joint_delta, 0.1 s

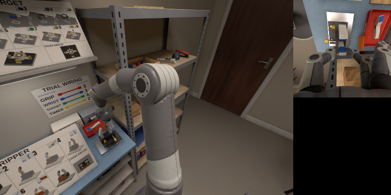R joints 35 22 43 108 -37 61 -5, 581 4 161, 9 -2 -100, 99 10 8, 14, tips 0 -20 175, 30 108 171, 0 17 178, -30 95 176. Torso joints 687. Base. Camera 11 104 772, 65 -48 -59, -59 -80 0

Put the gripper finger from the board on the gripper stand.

R497504497502498492506486t500514495i500501499m500479491r500500500
